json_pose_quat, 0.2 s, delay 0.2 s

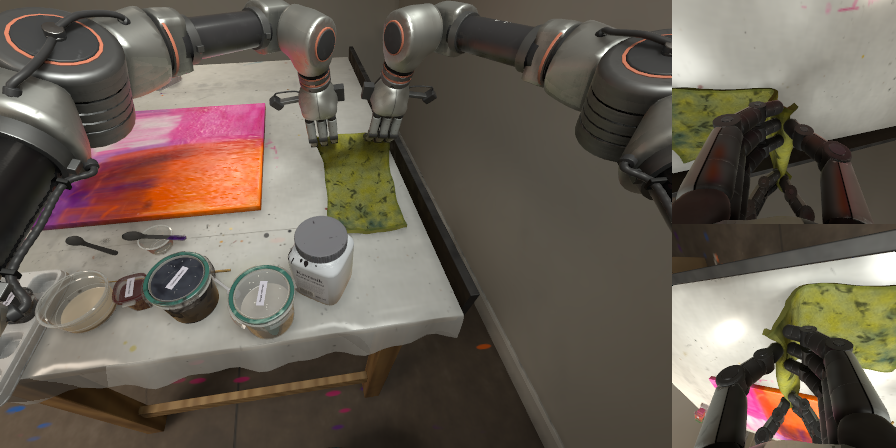R 759 -84 129, 26 13 -96, -96 -10 -28, 2, tips 0 -10 145, 23 8 145, 0 10 147, -23 6 146. L 746 39 128, 28 -7 -96, 96 10 28, 2, tips 0 9 144, 23 -10 146, 0 -11 147, -23 -6 146. Base. Camera 127 1 516, 66 1 -75, 1 -100 0
{"right": {"position": [0.759, -0.084, 0.129], "rotation": [0.138, -0.739, 0.658, -0.055], "gripper": 0.002, "thumb": [0.000, -0.010, 0.145], "index": [0.023, 0.008, 0.145], "middle": [0.000, 0.010, 0.147], "ring": [-0.023, 0.006, 0.146]}, "left": {"position": [0.746, 0.039, 0.128], "rotation": [0.129, 0.667, 0.730, 0.071], "gripper": 0.002, "thumb": [0.000, 0.009, 0.144], "index": [0.023, -0.010, 0.146], "middle": [0.000, -0.011, 0.147], "ring": [-0.023, -0.006, 0.146]}, "base": [0.000, 0.000, 0.000]}

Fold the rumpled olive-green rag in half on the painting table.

{"right": {"position": [0.686, -0.096, 0.114], "rotation": [0.051, -0.741, 0.669, 0.029], "gripper": 0.000, "thumb": [0.000, -0.006, 0.143], "middle": [0.000, 0.006, 0.145], "ring": [-0.023, 0.007, 0.145]}, "left": {"position": [0.675, 0.027, 0.115], "rotation": [0.049, 0.672, 0.739, -0.021], "gripper": 0.000, "thumb": [0.000, 0.006, 0.143], "index": [0.023, -0.010, 0.145], "middle": [0.000, -0.007, 0.145]}}
